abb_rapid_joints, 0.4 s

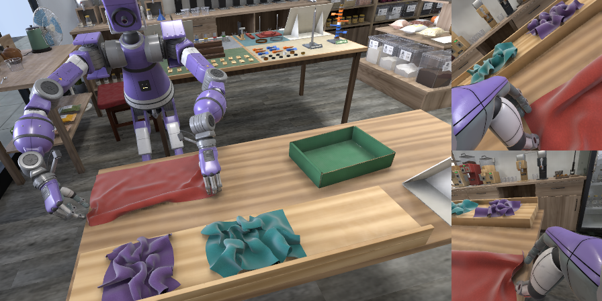R joints 115 29 -137 38 20 31 140, 724 -219 25, 5 63 -77, 100 -4 4, 21, tips 15 22 124, 15 72 125, 6 44 74, -10 40 66. L joints 97 27 -71 55 50 -51 32, 724 198 15, 2 0 -100, -100 1 -2, 39, tips 15 -16 124, 21 -70 125, 4 -70 125, -12 -71 122. Torso joints 383. Base. Camera 1447 140 658, -81 14 -57, 22 97 -7
T_ROB_R: MoveAbsJ [114.7,28.6,-136.5,37.7,20.1,31.3,140.2], vmax, fine, tool0;
T_ROB_R: g_MoveTo 20.6;
T_ROB_R: Set_thumb [14.7,22.1,124.0];
T_ROB_R: Set_index [15.2,71.8,125.4];
T_ROB_R: Set_middle [6.5,43.5,73.7];
T_ROB_R: Set_ring [-9.8,40.5,66.3];
T_ROB_L: MoveAbsJ [97.3,27.3,-70.8,55.1,49.6,-51.4,32.5], vmax, fine, tool0;
T_ROB_L: g_MoveTo 38.6;
T_ROB_L: Set_thumb [14.6,-16.4,123.6];
T_ROB_L: Set_index [20.8,-69.8,125.1];
T_ROB_L: Set_middle [3.9,-70.1,125.1];
T_ROB_L: Set_ring [-12.5,-71.0,121.6];
Set_torso [382.7];
Set_base [0.0,0.0,0.0];

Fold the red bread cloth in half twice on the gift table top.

T_ROB_R: MoveAbsJ [123.9,28.2,-143.7,49.0,8.0,21.9,149.5], vmax, fine, tool0;
T_ROB_R: g_MoveTo 28.6;
T_ROB_R: Set_thumb [15.6,17.5,124.0];
T_ROB_R: Set_index [15.3,76.7,125.4];
T_ROB_R: Set_middle [5.7,43.5,74.6];
T_ROB_R: Set_ring [-9.9,39.8,65.9];
T_ROB_L: MoveAbsJ [96.9,27.8,-71.0,56.1,49.1,-51.4,33.2], vmax, fine, tool0;
T_ROB_L: g_MoveTo 65.9;
T_ROB_L: Set_thumb [15.0,-2.1,123.0];
T_ROB_L: Set_index [20.7,-85.2,125.0];
T_ROB_L: Set_middle [3.9,-83.1,124.9];
T_ROB_L: Set_ring [-12.5,-81.5,121.6];
Set_base [0.1,0.2,0.0];
